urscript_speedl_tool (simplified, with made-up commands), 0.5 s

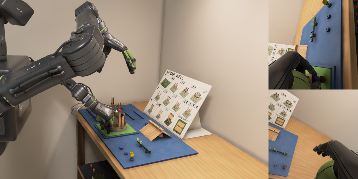R -60 209 1034, 0 100 0, 99 0 15, 96, tips 15 -12 123, 21 106 124, 4 106 125, -13 107 122, -28 104 102. L -102 550 1297, 22 90 38, -92 6 40, 5, tips 16 -32 124, 16 -59 126, 6 -45 63, -10 -43 56, -22 -41 52. Base. Camera 601, 1 26 96, 100 -4 0

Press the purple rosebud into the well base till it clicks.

right: speedl(in_tool([0.000, 0.000, 0.000, 0.00, 0.00, 0.00]), a=5)
right: rq_move(0)
right: set_thumb([0.000, 0.000, 0.000])
right: set_index([0.000, 0.000, 0.000])
right: set_middle([0.000, 0.000, 0.000])
right: set_ring([0.000, 0.000, 0.000])
right: set_little([0.000, 0.000, 0.000])
left: speedl(in_tool([-0.004, -0.002, -0.006, 0.00, 0.00, 0.00]), a=5)
left: rq_move(255)
left: set_thumb([0.000, 0.000, 0.000])
left: set_index([0.000, 0.000, 0.000])
left: set_middle([0.000, 0.000, 0.000])
left: set_ring([0.000, 0.000, 0.000])
left: set_little([0.000, 0.000, 0.000])
set_base([0.000, 0.000, 0.000])
